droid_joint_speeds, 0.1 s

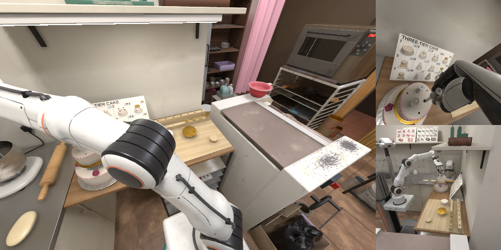R joints -53 27 59 -73 111 50, 546 425 1217, 0 0 -100, 82 -57 0, 5, tips 20 51 176, 34 78 178, 8 76 177, -15 61 79, -31 59 72. Torso joints 525. Base. Camera 20 129 1599, 70 -26 -66, -35 -94 0

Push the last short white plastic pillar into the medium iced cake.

[0.00, 0.00, 0.00, 0.00, 0.00, 0.00, 1.00, 0.000, 0.000, 0.000, 0.000, 0.000, 0.000, 0.000, 0.000, 0.000, 0.004, -0.005, 0.014, 0.000, 0.000, 0.000, 0.000, 0.000, 0.000, 0.00]
